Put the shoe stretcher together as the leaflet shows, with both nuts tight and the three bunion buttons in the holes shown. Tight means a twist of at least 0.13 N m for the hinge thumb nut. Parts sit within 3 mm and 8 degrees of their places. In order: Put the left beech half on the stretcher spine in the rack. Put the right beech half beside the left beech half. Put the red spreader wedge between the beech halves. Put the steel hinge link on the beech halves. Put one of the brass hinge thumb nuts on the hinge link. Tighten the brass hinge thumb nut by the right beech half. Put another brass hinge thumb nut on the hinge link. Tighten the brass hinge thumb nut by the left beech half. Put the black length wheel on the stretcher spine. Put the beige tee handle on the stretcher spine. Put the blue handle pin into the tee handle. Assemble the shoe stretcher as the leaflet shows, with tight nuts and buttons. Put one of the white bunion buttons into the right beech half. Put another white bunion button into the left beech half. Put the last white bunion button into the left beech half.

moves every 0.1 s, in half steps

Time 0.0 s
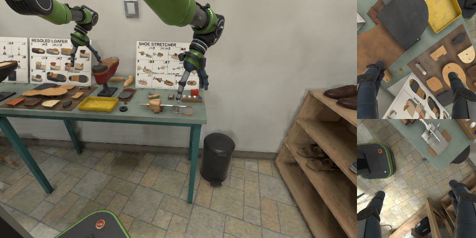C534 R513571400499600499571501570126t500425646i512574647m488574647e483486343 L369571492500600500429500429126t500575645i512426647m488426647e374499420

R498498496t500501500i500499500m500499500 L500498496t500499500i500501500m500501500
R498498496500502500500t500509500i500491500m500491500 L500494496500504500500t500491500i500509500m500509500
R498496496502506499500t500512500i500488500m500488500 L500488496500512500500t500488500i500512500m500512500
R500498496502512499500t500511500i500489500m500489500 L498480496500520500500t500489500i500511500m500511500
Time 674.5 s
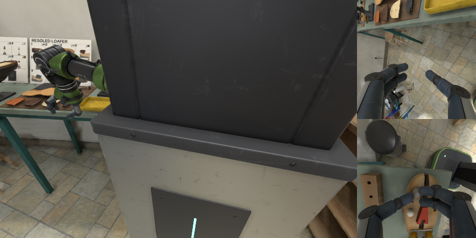C534 R527609445503600491513490401010t500486629i512513630m488512630e562534355 L385593392441579518580559506036t500527645i512475646m488474646e482538346

Rm500505501
hold
hold
Ri500501500m500501500
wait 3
R501498497
R501496497
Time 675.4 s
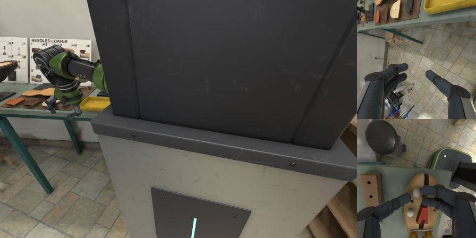C534 R527609445503600491513490401018t500482629i512517630m488516630e562534355 L385593392441579518580559506036t500527645i512475646m488474646e482538346

R501492497
R501486497
R501478497
R502468495
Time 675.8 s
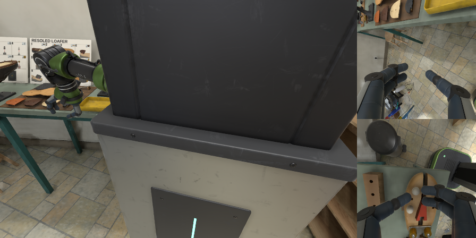C534 R527606445503600491513490401018t500482629i512517630m488516630e563534355 L385593392441579518580559506036t500527645i512475646m488474646e482538346

R503458492
R506448484
R510440478
R512440468
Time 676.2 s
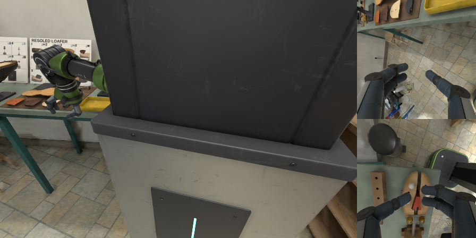C534 R528597442503600491513491401018t500482629i512517630m488516630e564535352 L385593392441579518580559506036t500527645i512475646m488474646e482538346

R511446462
R508462465
R503478479
hold
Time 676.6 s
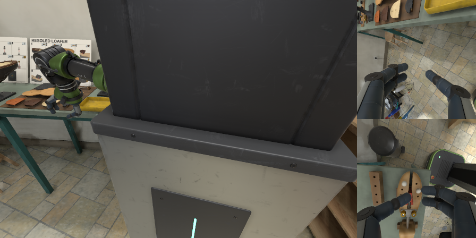C534 R529590437503600491513491401018t500482629i512517630m488516630e566537346 L385593392441579518580559506036t500527645i512475646m488474646e482538346

hold
hold
R505486491t500495500i500505500m500505500
R509472482t500486500i500514500m500514500
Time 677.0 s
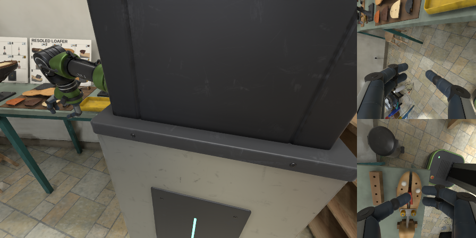C534 R529589437503600491513490401022t500480629i512519630m488518630e566537346 L385593392441579518580559506036t500527645i512475646m488474646e482538346

R516458464t500479508i500519507m500520507
R522452448t500483508m500516507
R528448427i500511507m500511507
R531450415
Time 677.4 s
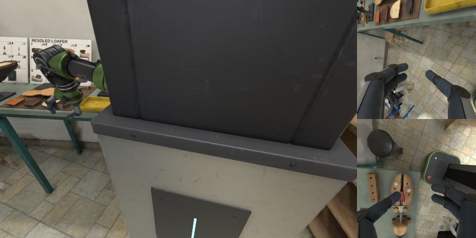C534 R533581427503600491512491401059t500461637i512537638m488537638e569538339 L385593392441579518580559506036t500527645i512475646m488474646e482538346

R533454410
R532458412
R530466422
R525474435
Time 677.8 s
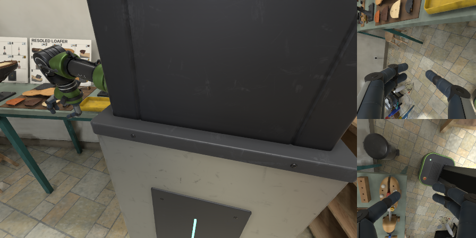C534 R539574412503600491513491401061t500461637i512538639m488538639e575539326 L385593392441579518580559506036t500527645i512475646m488474646e482538346

R516486459
hold
hold
R502500499
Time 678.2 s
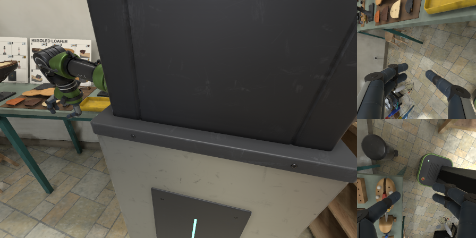C534 R540572409503600491513491401061t500461637i512538639m488538639e577539322 L385593392441579518580559506036t500527645i512475646m488474646e482538346

hold
hold
hold
hold
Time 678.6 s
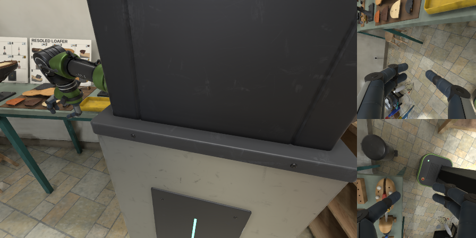C534 R540573409503600491513490401061t500461637i512538639m488538639e577539322 L385593392441579518580559506036t500527645i512475646m488474646e482538346

hold
hold
hold
hold
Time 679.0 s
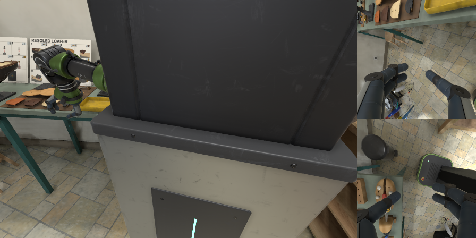C534 R540573409503600491513490401061t500461637i512538639m488538639e577539322 L385593392441579518580559506036t500527645i512475646m488474646e482538346

done
